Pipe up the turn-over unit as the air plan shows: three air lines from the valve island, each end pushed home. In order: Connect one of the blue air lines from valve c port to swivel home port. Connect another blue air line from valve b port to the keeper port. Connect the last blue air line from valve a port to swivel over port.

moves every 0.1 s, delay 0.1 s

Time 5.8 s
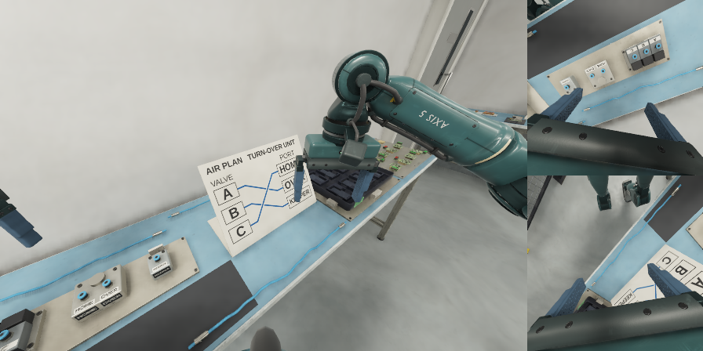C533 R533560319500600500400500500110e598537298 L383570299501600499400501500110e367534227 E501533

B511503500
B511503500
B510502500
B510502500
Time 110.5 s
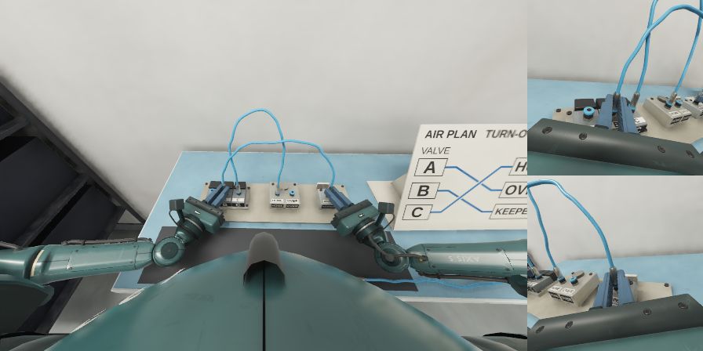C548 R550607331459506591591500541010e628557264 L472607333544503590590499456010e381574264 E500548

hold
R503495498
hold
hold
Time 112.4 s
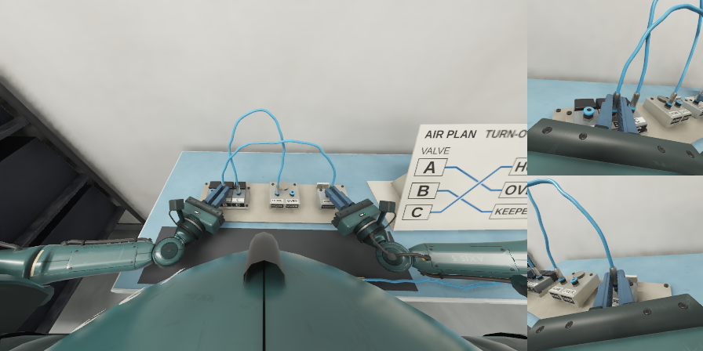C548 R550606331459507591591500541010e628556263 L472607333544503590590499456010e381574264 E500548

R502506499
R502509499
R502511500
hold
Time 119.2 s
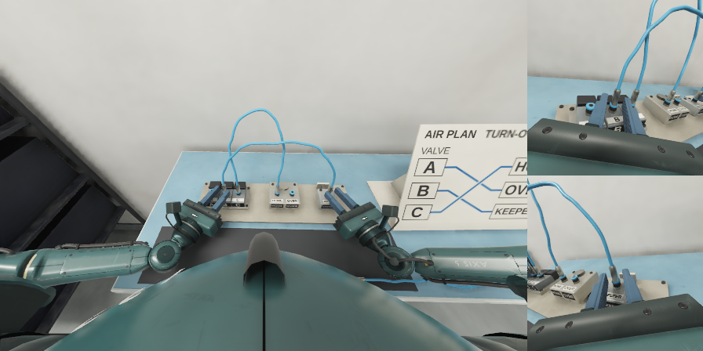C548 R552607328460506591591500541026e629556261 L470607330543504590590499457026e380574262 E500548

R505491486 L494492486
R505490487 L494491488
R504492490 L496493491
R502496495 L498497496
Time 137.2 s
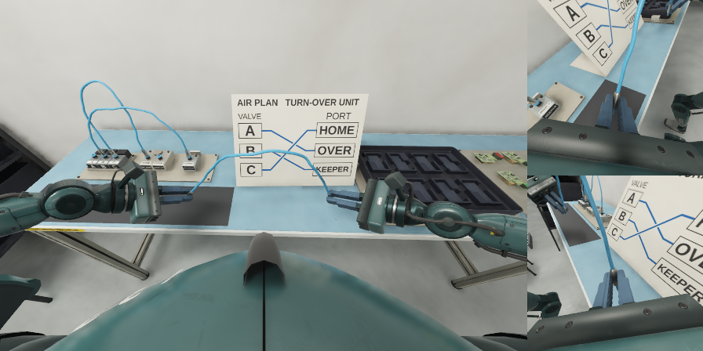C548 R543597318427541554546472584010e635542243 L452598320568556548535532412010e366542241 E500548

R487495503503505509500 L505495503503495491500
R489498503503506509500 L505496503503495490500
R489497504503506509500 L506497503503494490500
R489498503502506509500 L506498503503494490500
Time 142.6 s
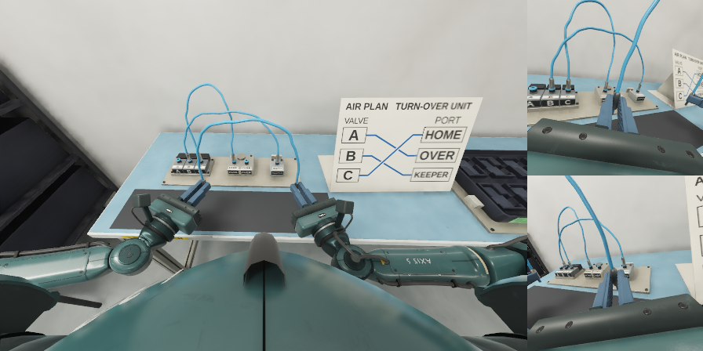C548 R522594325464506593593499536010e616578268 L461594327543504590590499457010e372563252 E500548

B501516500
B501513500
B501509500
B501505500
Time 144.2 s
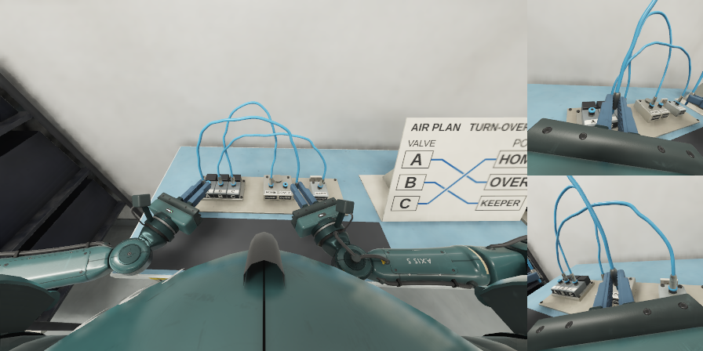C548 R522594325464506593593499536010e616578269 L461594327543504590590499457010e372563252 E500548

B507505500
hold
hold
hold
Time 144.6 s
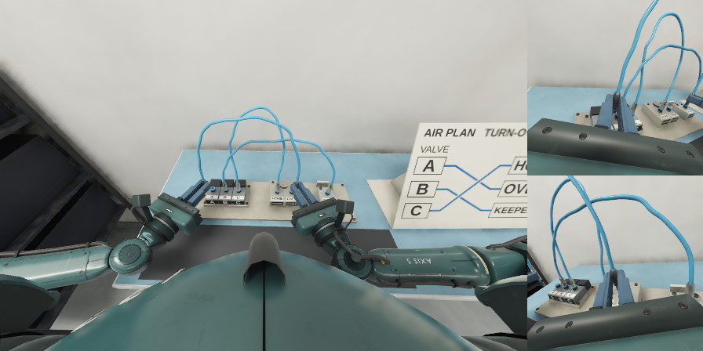C548 R522594325465506593593499536010e616578269 L461594327543504590590499457010e372563252 E500548

hold
hold
L500500500
hold
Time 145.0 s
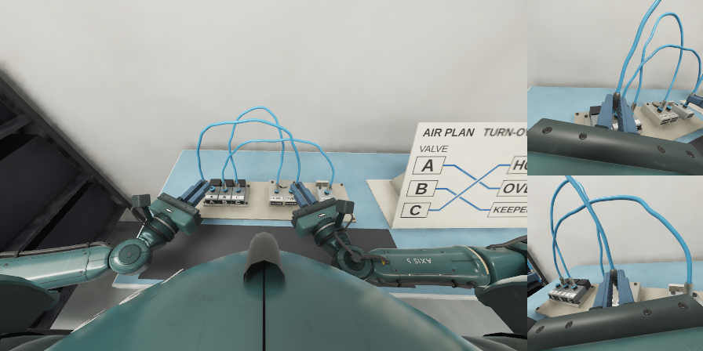C548 R522594325464506593593499536010e616578269 L461594327543504590590499457010e372563252 E500548

hold
hold
R500502502 L500502503
R499504505 L500505506
R499506510 L500507509
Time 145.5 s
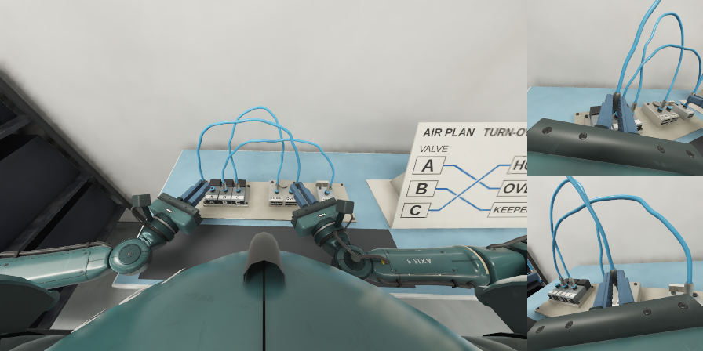C548 R522594325464506593593499536010e616578269 L461594327543504590590500457010e372563252 E500548

R499507513 L500508512
R500508513 L500509514
R500508511 L500509513
R500507509 L500507510
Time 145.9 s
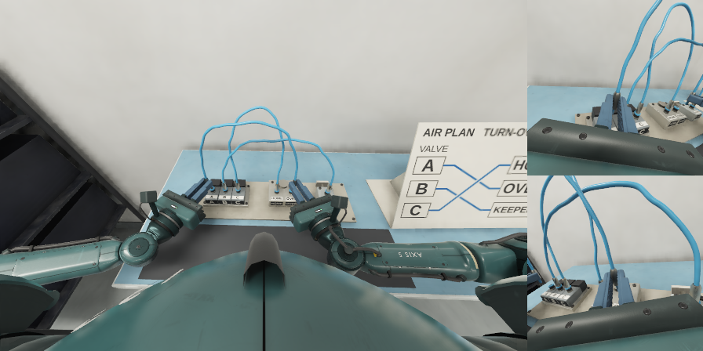C548 R522597330464506593593499536010e615579270 L461598332543504590590499457010e374566254 E500548

R500505507 L500504506
R500503504 L501502503
hold
hold
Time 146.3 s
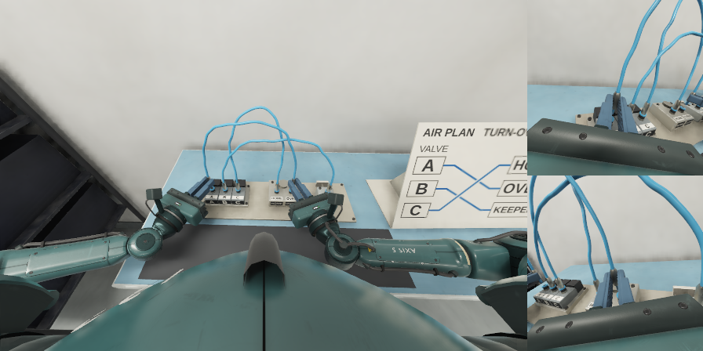C548 R522600333464506593593499536010e614579271 L461600335543504590590499457010e375567256 E500548

hold
hold
R500503501 L499502500
R500505502 L500504501
R500506502 L501505501
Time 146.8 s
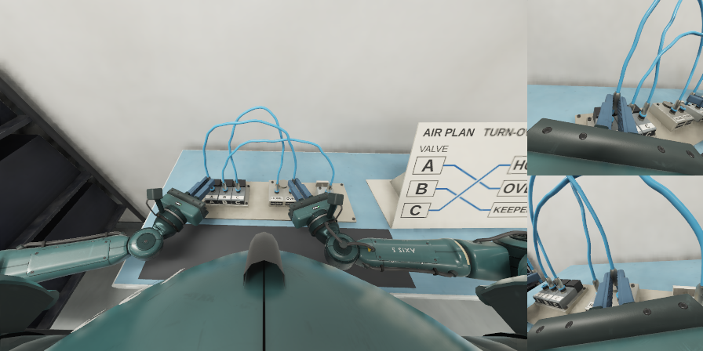C548 R522600333464506593593499536010e614579271 L461600335543504590590499457010e375567256 E500548

R500505501 L501505501
R499503501
L500501500
R500500500
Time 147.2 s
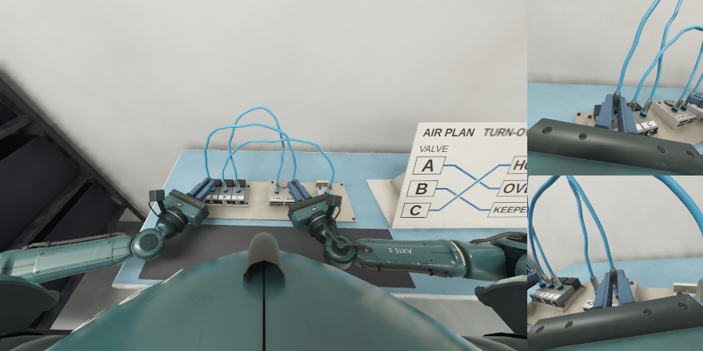C548 R522602334464506593593499536010e613580271 L461602336543504590590500457010e375568256 E500548

hold
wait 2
L500502500
L500505500
L500506500
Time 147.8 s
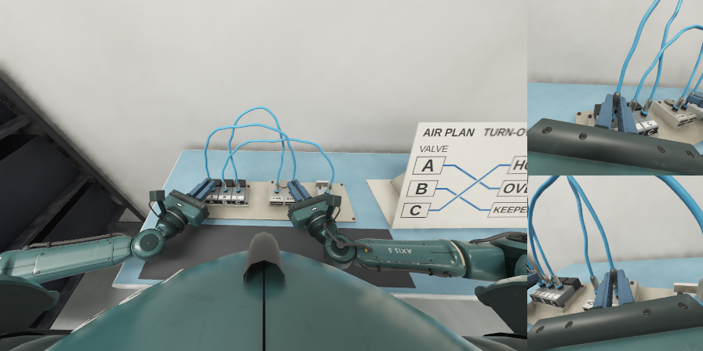C548 R522602334464506593593499536010e613580271 L461603336543504590590500457010e375569256 E500548

L500507500
L501508500
L501507500
L501506500
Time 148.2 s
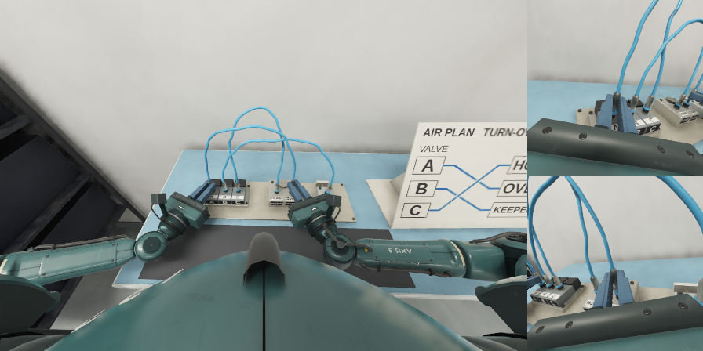C548 R522602334464506593593499536010e613580271 L461605336543504590590500457010e376570256 E500548

L501507500499501500500
L501507500
L501508501
L501509501
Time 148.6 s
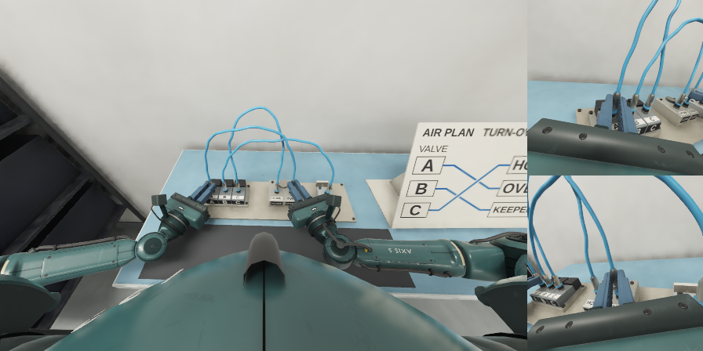C548 R522602334464506593593499536010e613580271 L461606336544503590590500456010e376570256 E500548

L501509501
L501508501
L501507501
L501508501
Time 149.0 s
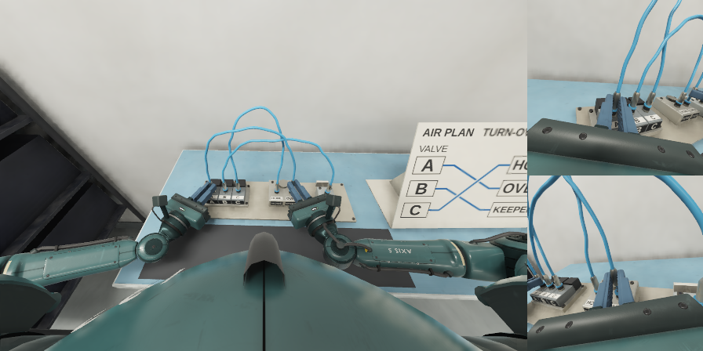C548 R522602334464506593593499536010e613580271 L461607336544503590590500456010e377571257 E500548

L501509501
L501510501
hold
hold
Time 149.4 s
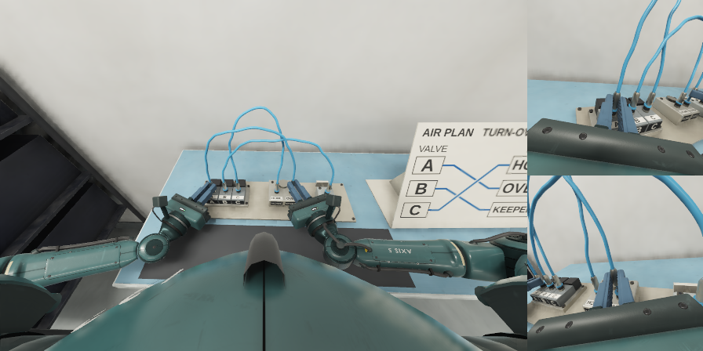C548 R522602334464506593593499536010e613580271 L461607336544502590590500456010e377571257 E500548

hold
R500502501
R500505501
R500507501
R500508501
R500509502
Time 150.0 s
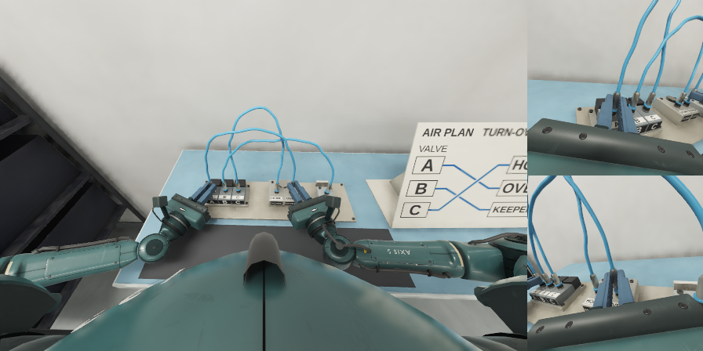C548 R522603334464505593593499536010e613581271 L461607336543502590590500456010e377571257 E500548

R500509502
R500507502
R500508502
R500509502
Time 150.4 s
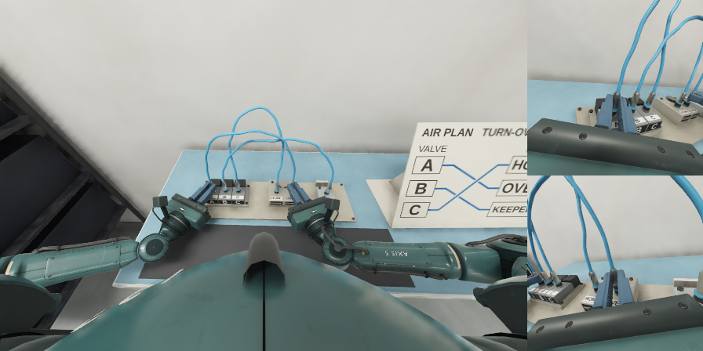C548 R522605334464504593593499536010e612582271 L461607336543502590590500457010e377571257 E500548

R500510502
hold
R500509502
R500509502
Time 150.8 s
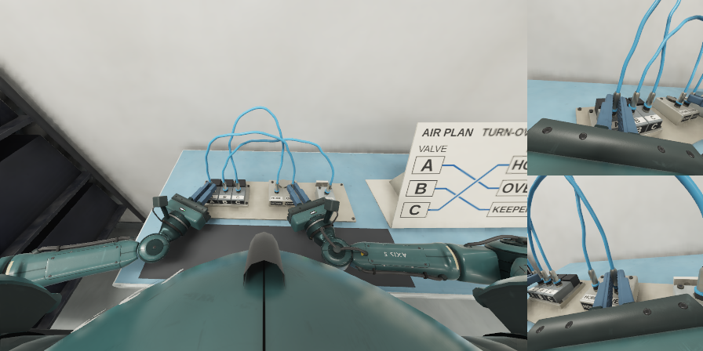C548 R522606334465504593593499536010e612582271 L461607336543502590590500457010e377571257 E500548

R500509502
R500510502
hold
R500511502
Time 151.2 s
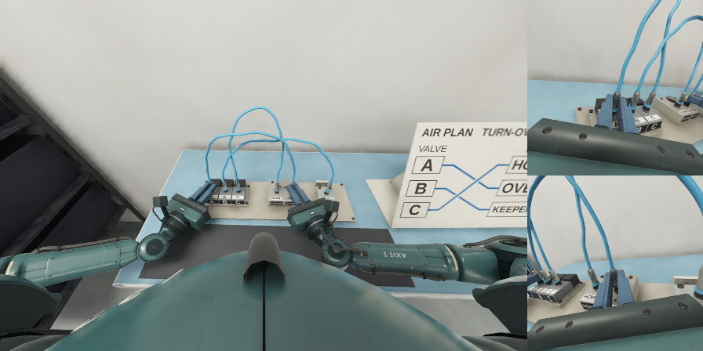C548 R522606334465503593593499535010e612582271 L461607336543502590590500457010e377572257 E500548

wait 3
L501509500
R500509501 L501507500
L501506501
R500507501 L501505501
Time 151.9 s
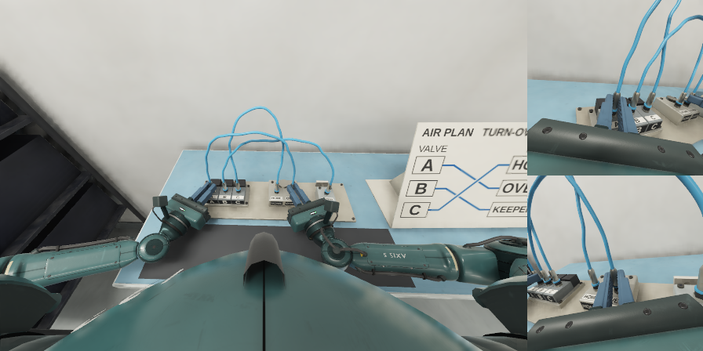C548 R522606334465503593594499535010e612582270 L461607336543502590590500457010e377571257 E500548

R500506501 L501504501
R500504502 L500503501
R500503501 L500502501
R501502501 L500500500
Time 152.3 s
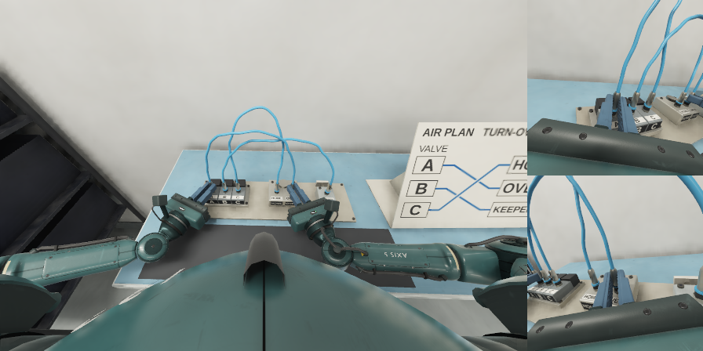C548 R522606334464505593593500536010e612582270 L461606336544503590590500456010e376571256 E500548

R500501501 L500499500
R500500501 L500498500
R500499501
hold
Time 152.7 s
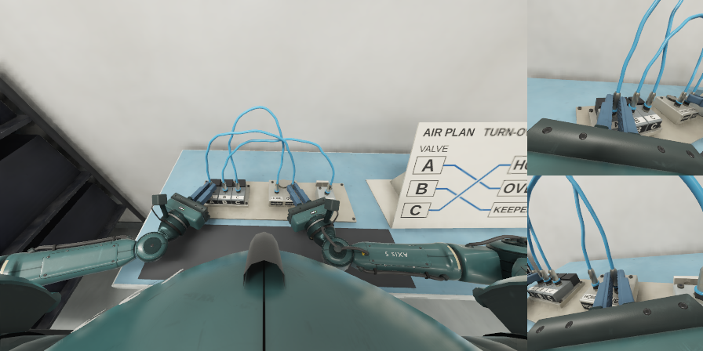C548 R522606334464506593593499536010e612582270 L461606335544505590590499456010e376570256 E500548

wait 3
L500499499
L500500499
L500502499
hold
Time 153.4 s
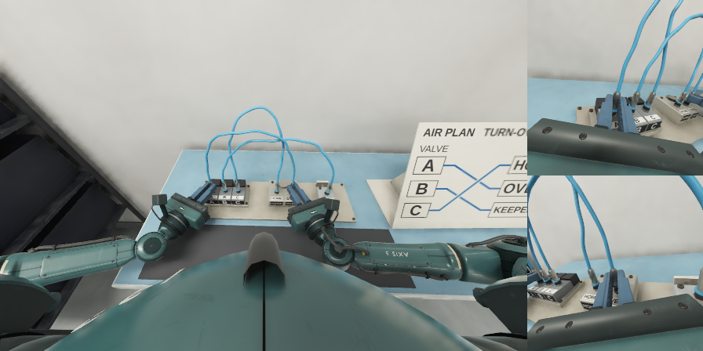C548 R522606334464506593593500536010e613582270 L461607335544505590590500456010e376570256 E500548

hold
L500503499
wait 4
R500500500500500500516 L500502499499500500516
hold
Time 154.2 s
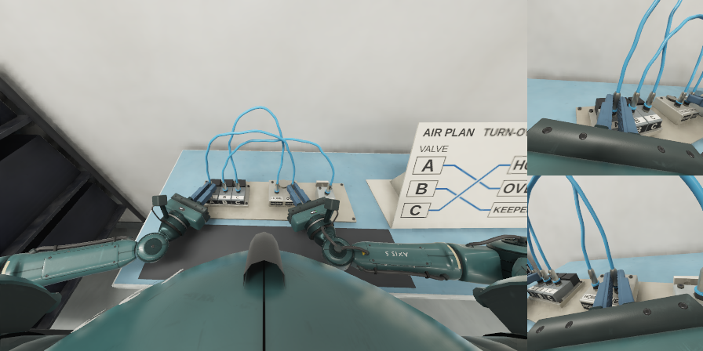C548 R522606334464506593593500536010e612582270 L461607336544503590590500456010e376571256 E500548

hold
R500502500
R501502499 L500500499
R502499494 L498498495
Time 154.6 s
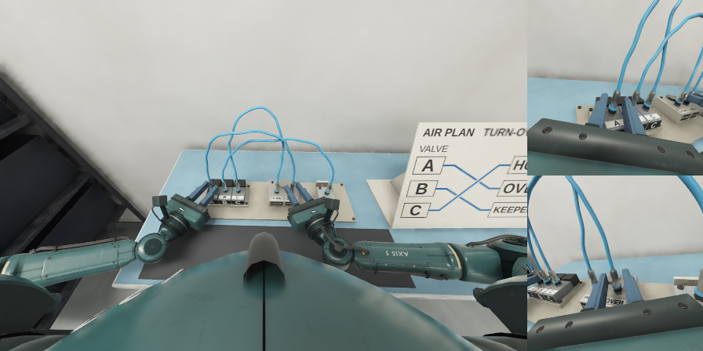C548 R522606334464506593593499536026e612582270 L461607335544504590590499456026e376571256 E500548

R503496488 L495495489
R505493481 L491492482
R508490476 L489490477
R513490474 L485490475
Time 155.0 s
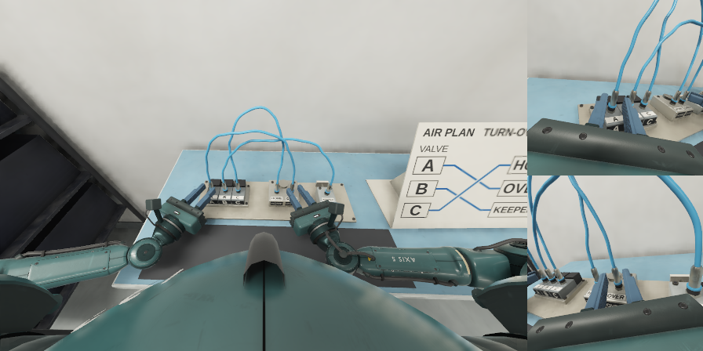C548 R523605330464506593593500536026e615581267 L460605332544504590590499456026e374568253 E500548

R518493474501500500540 L481490475500500500540
R522494475501500500540 L478492475500500500540
R524493476500500500540 L477495476500500500540
R525494477500500500540 L474496478500500500540
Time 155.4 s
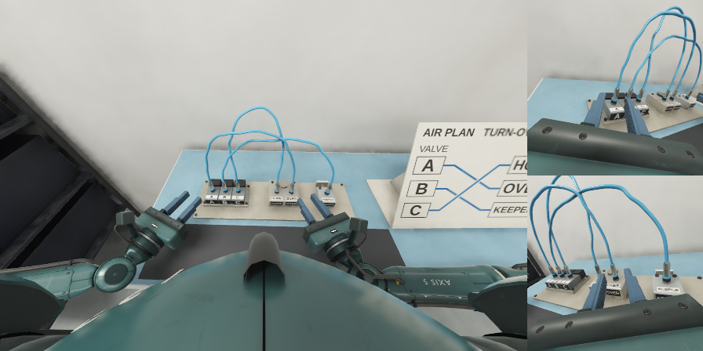C548 R531601318464506593593499536036e622576259 L451601320544505590590499456039e369557244 E500548

R526496478500500500540 L472496481500500500540
R525497480500500500540 L472497483501500500540
R523499482500500500540 L473499485501500500540
R519500486501500501538 L477500489500500500535
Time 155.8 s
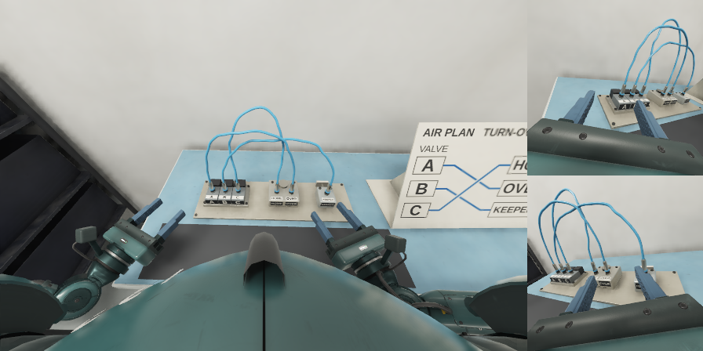C548 R542598308464507593593499536072e630565249 L439599311544505590590500456075e366544237 E500548

R515499490 L482500492
R509500495500501500500 L490500496
hold
hold
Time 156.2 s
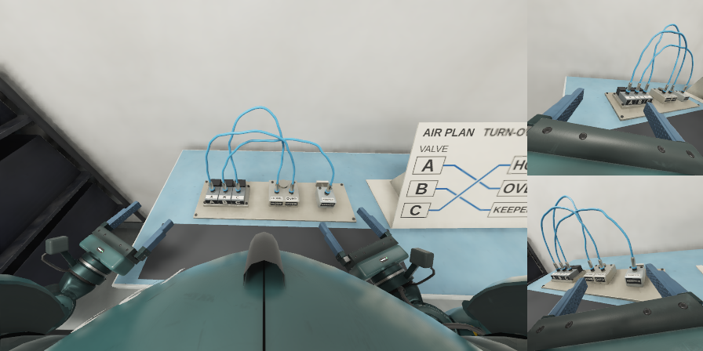C548 R548598303464506593593500536103e633558244 L432599307544505590590500456106e366537234 E500548

hold
L500500500
hold
hold
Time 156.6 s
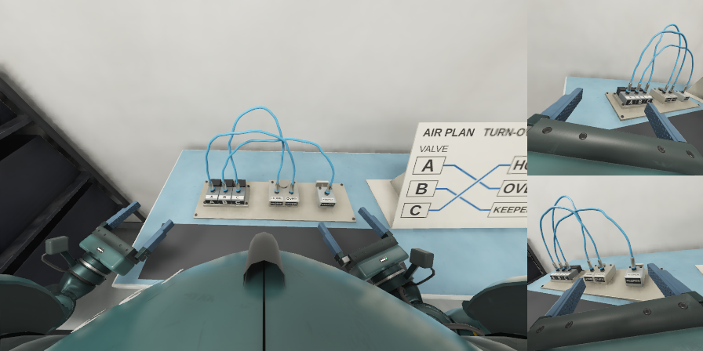C548 R548598303465506593594500535110e633558244 L431599307544505590590500456110e366537234 E500548

hold
hold
hold
hold
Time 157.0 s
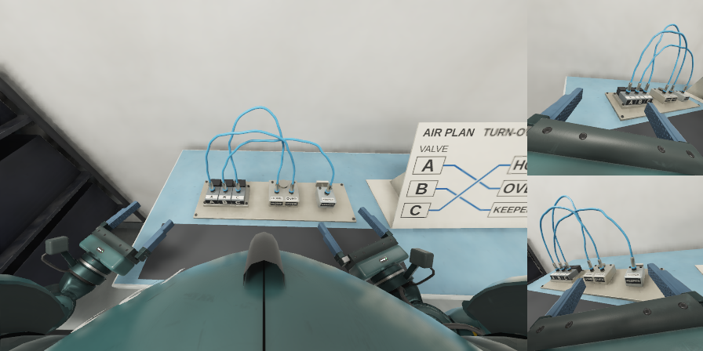C548 R548598303465506593594500535110e633558244 L431599307544505590590500456110e366538234 E500548

done
